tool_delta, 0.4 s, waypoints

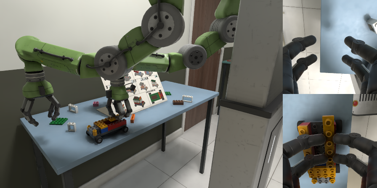R -97 343 718, 0 100 0, 66 0 -75, 10, tips 18 -13 130, 18 12 130, -18 12 130, -18 -11 130. L -371 300 621, 0 100 0, 69 0 73, 45, tips 19 31 147, 18 -30 147, -18 -31 147, -18 30 147. Base. Camera 413, 0 31 95, 100 0 0

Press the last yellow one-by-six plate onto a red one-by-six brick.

R486503504500500500490t500502499i500495497m500497498r500505498 L500500500500500500501t500501500i500500500m500499500 B500500500
